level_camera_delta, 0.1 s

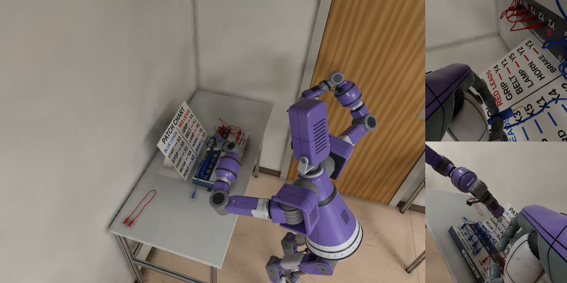R 482 1048 1308, -26 96 -7, -93 -27 -26, 10, tips 18 29 107, 17 65 108, 7 44 74, -10 40 66. L -48 1224 1215, -89 42 15, -17 0 -99, 1, tips 19 -34 107, 20 -56 108, 7 -45 63, -11 -43 56. Base. Camera 1466, 0 70 71, 100 1 0

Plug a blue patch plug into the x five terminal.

R500500500500500500501t499500500i500499500m499500500r500500499 L509525557500487501499t501492496i501508495m500500500r500500500 B500500500
